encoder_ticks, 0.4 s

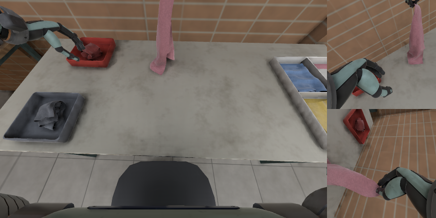R joints 130 39 -86 75 90 -77 33, 673 -11 340, 54 -44 -71, 67 74 5, 0, tips 12 38 102, 18 47 105, 4 41 103. L joints 88 104 -61 123 105 -57 71, 514 274 221, 8 -34 -94, -100 0 -8, 35, tips 12 -15 104, 18 -63 105, 3 -64 105. Torso joints 158. Base. Head 0 49. Camera 192 2 449, 46 0 -89, 0 -100 0
3532,2493,1066,2906,3074,1170,2423,0,12,38,102,18,47,105,4,41,103,3054,3230,1349,3449,3244,1404,2856,35,12,-15,104,18,-63,105,3,-64,105,158,0,0,2048,2048,2602

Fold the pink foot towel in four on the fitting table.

3563,2524,1092,2969,3055,1175,2345,0,16,54,94,17,32,98,4,38,102,3054,3230,1349,3449,3243,1404,2855,35,12,-15,104,18,-63,105,3,-64,105,158,0,0,2048,2048,2602
